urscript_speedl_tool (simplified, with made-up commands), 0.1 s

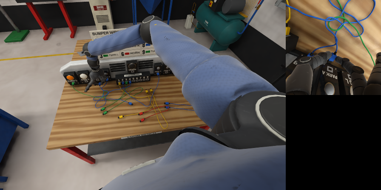R -372 814 735, -12 99 10, -80 -4 -60, 65, tips 0 -17 176, 15 126 155, -15 16 178. Base. Head -30 53. Camera 1752, 0 80 60, 100 0 0

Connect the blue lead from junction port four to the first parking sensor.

speedl(in_tool([-0.043, 0.019, 0.010, -0.28, -0.20, 0.12]), a=5)
rq_move(171)
set_thumb([0.000, 0.000, 0.000])
set_index([0.000, 0.000, 0.000])
set_middle([0.000, 0.000, 0.000])
set_base([0.000, -0.001, -0.01])
set_head([0.00, 0.00])
